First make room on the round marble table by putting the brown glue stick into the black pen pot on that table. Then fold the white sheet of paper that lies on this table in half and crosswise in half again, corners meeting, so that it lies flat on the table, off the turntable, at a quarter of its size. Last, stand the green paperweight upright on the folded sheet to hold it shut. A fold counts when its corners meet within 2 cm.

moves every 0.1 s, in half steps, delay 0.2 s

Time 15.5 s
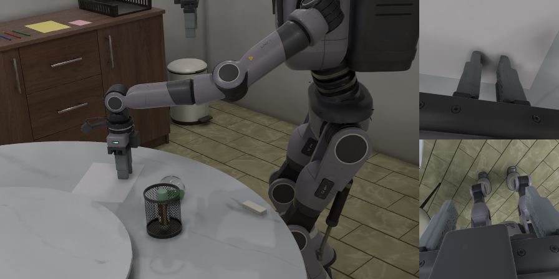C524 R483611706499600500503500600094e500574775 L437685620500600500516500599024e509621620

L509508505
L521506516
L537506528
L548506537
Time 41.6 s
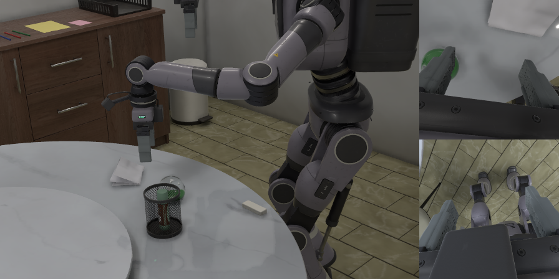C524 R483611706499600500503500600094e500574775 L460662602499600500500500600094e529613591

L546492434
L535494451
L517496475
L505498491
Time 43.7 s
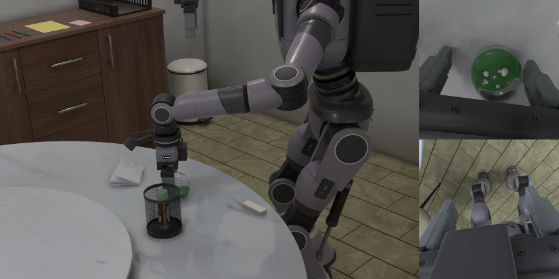C524 R483611706499600500503500600094e500574775 L470680589501600502499498600094e541615585

L499422490
L500414500
L504428509495500502500
L509454517495500502500
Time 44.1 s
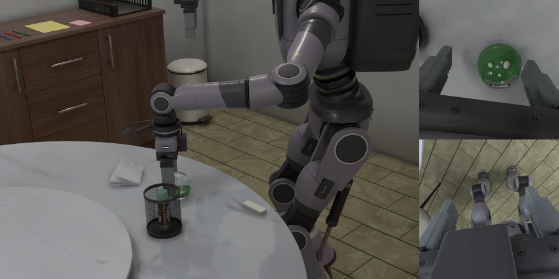C524 R483611706499600500503500600094e500574775 L470666587501600500499500600094e542610583

L509476512496500500500
hold
L500500500500500500500
hold
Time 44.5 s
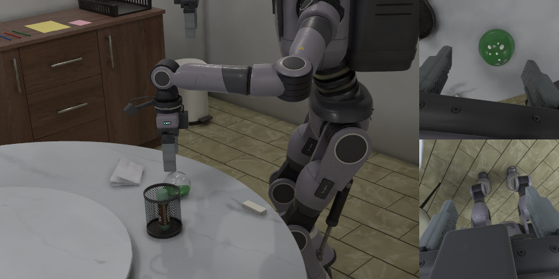C524 R483611706499600500503500600094e500574775 L471660590500600497499503600094e543608582

L502502501
L505514507503500499500
L508528514504500500500
L507548516504500500500
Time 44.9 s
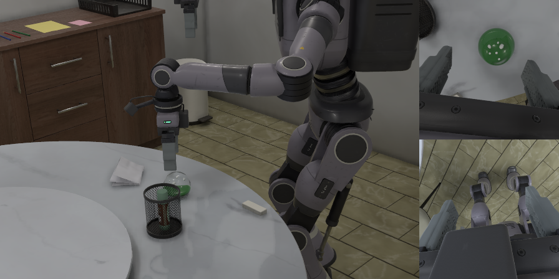C524 R483611706499600500503500600094e500574775 L472661590500600497499503600094e543608581

L507562511504500500500
L503564506
L502556501
L500546500
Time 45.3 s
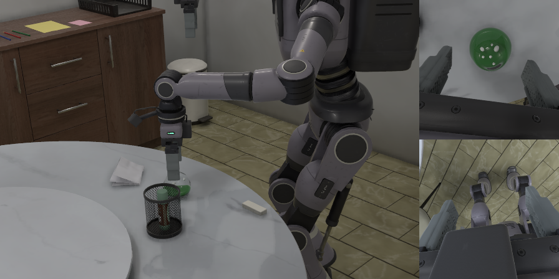C524 R483611706499600500503500600094e500574775 L473671592500600500499500600094e544612582

L500538500
L499522502
L500506500
hold
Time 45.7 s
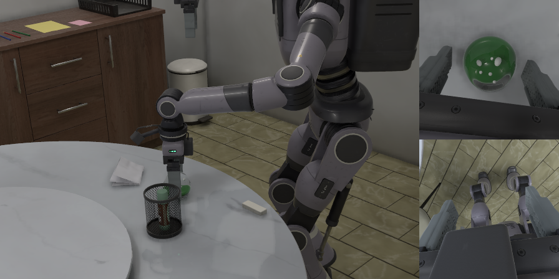C524 R483611706499600500503500600094e500574775 L473681593500600500499500600094e544614584

hold
L500500500500500500460
L500500500500500500460
L500500500500500500460
hold
L500500500500500500478
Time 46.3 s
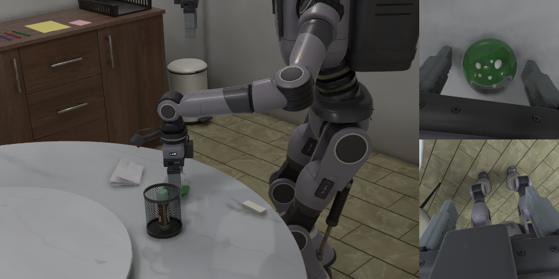C524 R483611706499600500503500600094e500574775 L473681593500600500499500600074e544614583

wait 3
L500496500
L500478500
L497454501
L489428507
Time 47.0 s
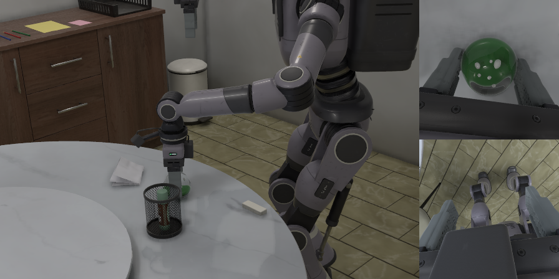C524 R483611706499600500503500600094e500574775 L473680593500600500499500600069e544614583

L478416522
L456434542
L435462562
L426486573498500499500
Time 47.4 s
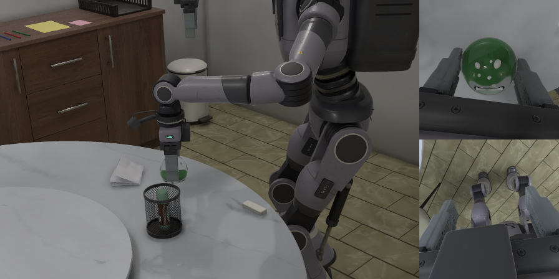C524 R483611706499600500503500600094e500574775 L468665597500600500499500600069e539612584

L424494574
L424498574
L427500571
L439500559
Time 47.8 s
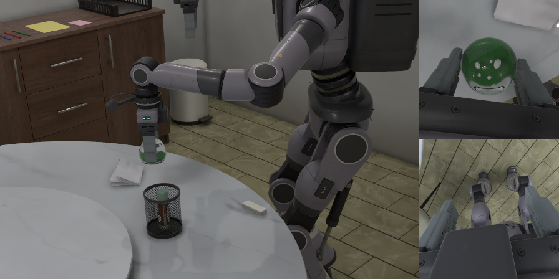C524 R483611706499600500503500600094e500574775 L454663610500600500499500600069e522615598

L455498543
L475498523
hold
hold
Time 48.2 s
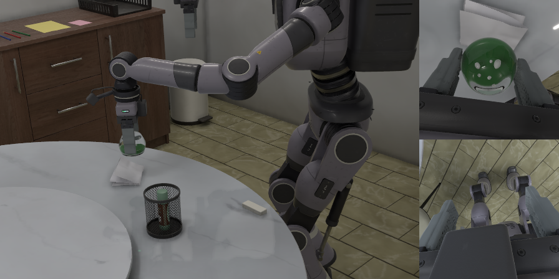C524 R483611706499600500503500600094e500574775 L442663622500600500499500600069e512614608

hold
hold
L496516502
L494536503
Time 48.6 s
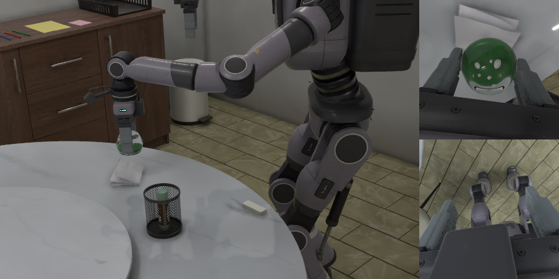C524 R483611706499600500503500600094e500574775 L442664622500600500499500600069e512614608

L493552505
L489556503502502501500
L490548501
L493534501500500500500
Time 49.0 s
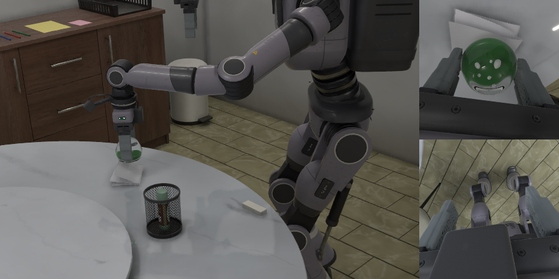C524 R483611706499600500503500600094e500574775 L440672623500600500500500600069e511617612

L495524502
L495518502
L498510499
hold
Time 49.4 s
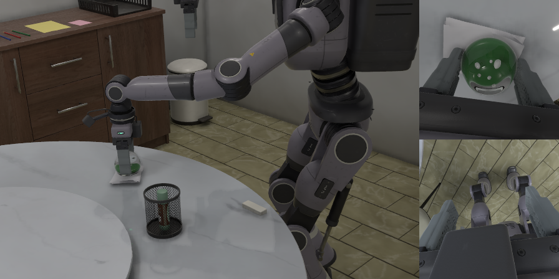C524 R483611706499600500503500600094e500574775 L438680623500600500500500600069e510618615

hold
L500506500500500500525
L500500500
L502482501
L500456500
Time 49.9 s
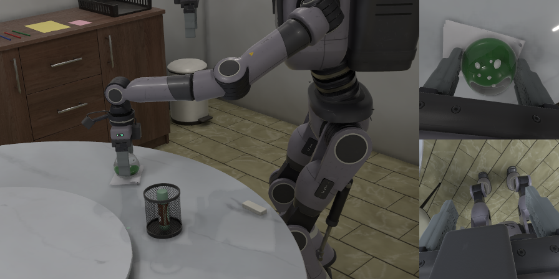C524 R483611706499600500503500600094e500574775 L438680623500600500500500600069e510618616

L501426498
L501406498
L500396500
L500400500e491468492
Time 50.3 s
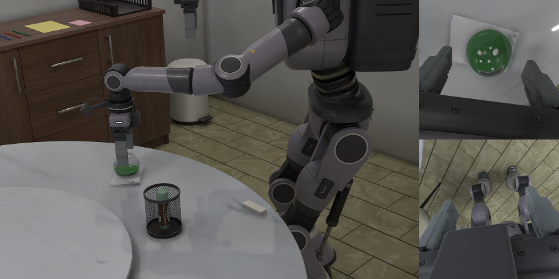C524 R483611706499600500503500600094e500574775 L438666623500600500500500600094e510614611

L500418500
L500440500
L500468500
L500488500
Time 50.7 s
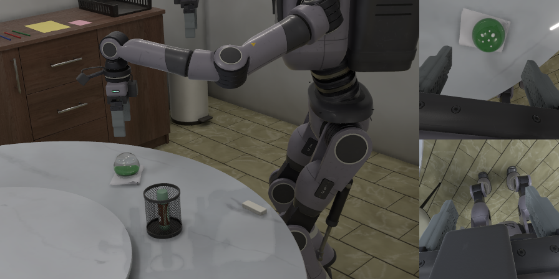C524 R483611706499600500503500600094e500574775 L438648623500600500500500600094e508608610

hold
hold
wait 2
L497524498496488500500
L491548495492474498500
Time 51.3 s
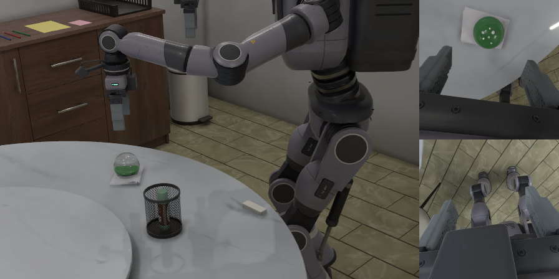C524 R483611706499600500503500600094e500574775 L438647623500600500500500600094e508607610

L491564492490468497500
L490568494489466499500
L492566493489468499500
L492562493491472500500
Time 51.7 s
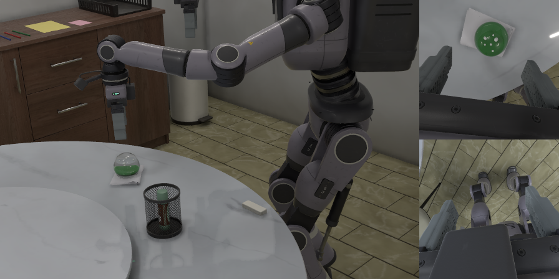C524 R483611706499600500503500600094e500574775 L436659621502600494478506597094e507610615

L497556494494484499500
L500552496
L500548496
L500542496
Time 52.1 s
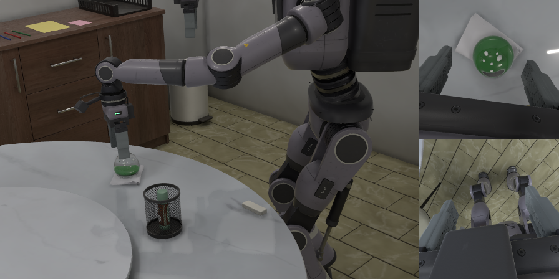C524 R483611706499600500503500600094e500574775 L436670620505599490466511593094e505613620

L501526498
hold
hold
hold
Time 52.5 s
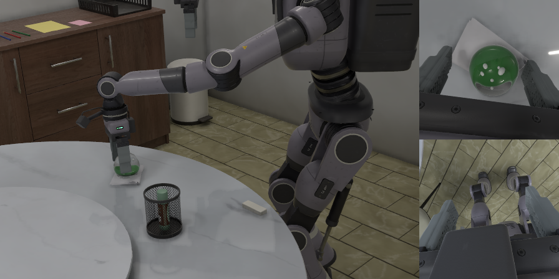C524 R483611706499600500503500600094e500574775 L436677620504599490466511593094e505615622

L498506499501498503500
L500514500
L500514504
L501510507
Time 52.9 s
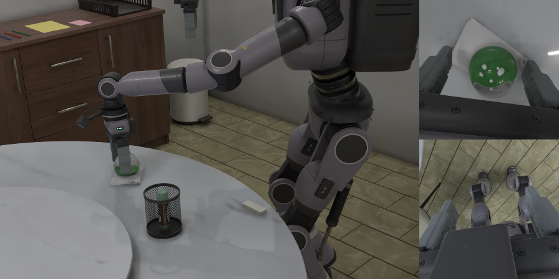C524 R483611706499600500503500600094e500574775 L436679620503599490465510593094e505615621

L500508509
L501510507
L499512506
L500514504
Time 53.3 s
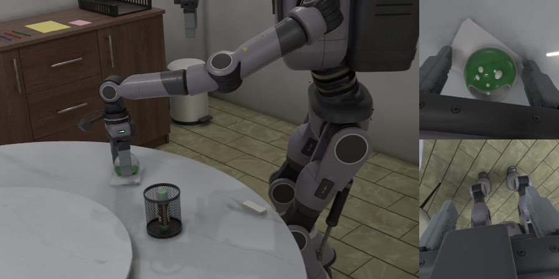C524 R483611706499600500503500600094e500574775 L435680621503599490465510593094e505616623

L501514503
L502516501
hold
hold
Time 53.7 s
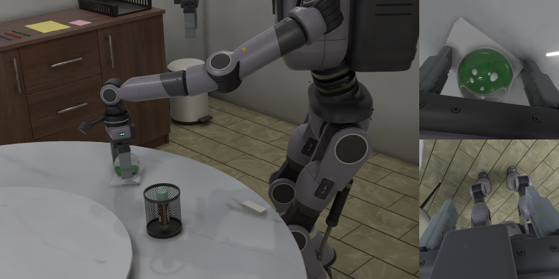C524 R483611706499600500503500600094e500574775 L435683622503599490465510593094e505617624

hold
L500484500
L500460500
L499432502500500500500
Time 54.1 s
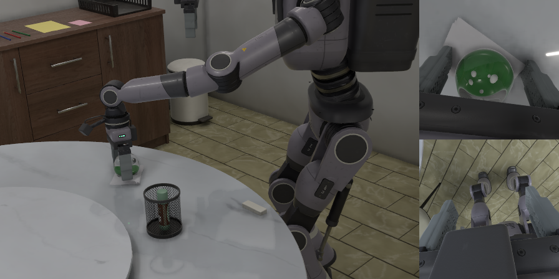C524 R483611706499600500503500600094e500574775 L436683622503599491465510593094e505617624

L501416503
L500404504
L500396504
L500408504e492472493
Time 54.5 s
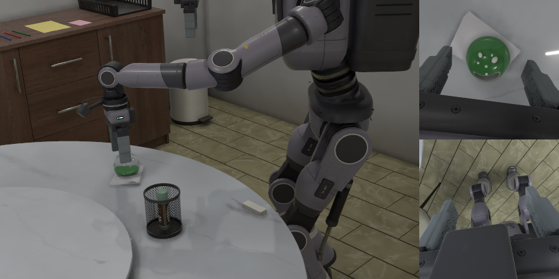C524 R483611706499600500503500600094e500574775 L436666623503600490465510593094e506612618

L501430503
L499464502
hold
hold
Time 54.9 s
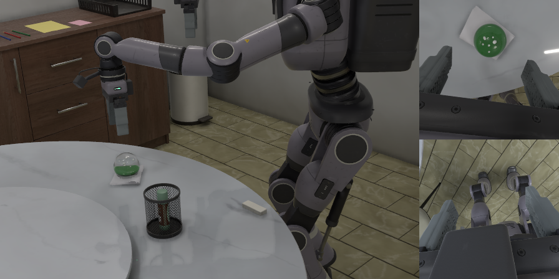C524 R483611706499600500503500600094e500574775 L436650623503600491465510593094e504607617

hold
hold
hold
hold
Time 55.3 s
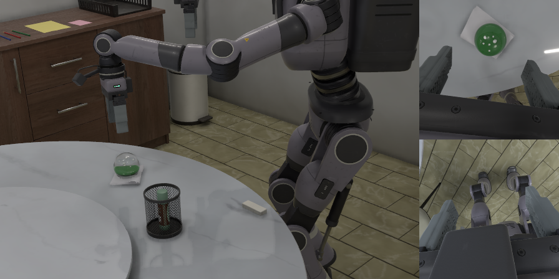C524 R483611706499600500503500600094e500574775 L435650623503600491465510593094e504607617

hold
hold
hold
hold
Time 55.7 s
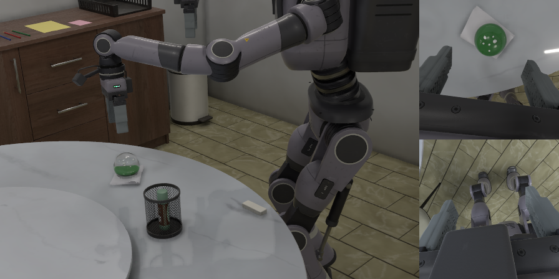C524 R483611706499600500503500600094e500574775 L435650623503600491465510593094e504607617

done
